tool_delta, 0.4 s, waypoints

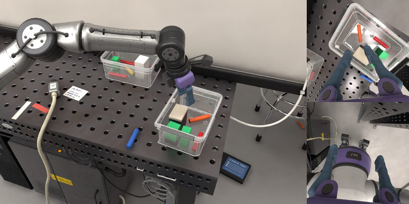R -378 461 150, 0 100 0, -33 0 -95, 100. L 99 557 627, 26 95 17, 43 4 -90, 34. Camera 1540, 0 68 73, 100 0 0

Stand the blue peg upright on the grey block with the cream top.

R500500500 L415486464506480448500
